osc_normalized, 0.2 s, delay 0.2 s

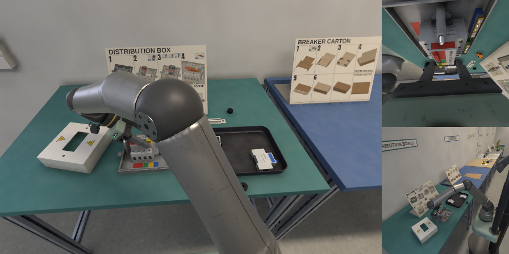R 450 265 84, 0 -67 -74, 100 1 -1, 53. Base. Camera 14 144 547, 72 -5 -69, -7 -100 0

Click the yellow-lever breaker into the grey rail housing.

[0.000, 0.003, -0.060, 0.000, 0.000, 0.000, 0.03, 0.000, 0.000, 0.000]
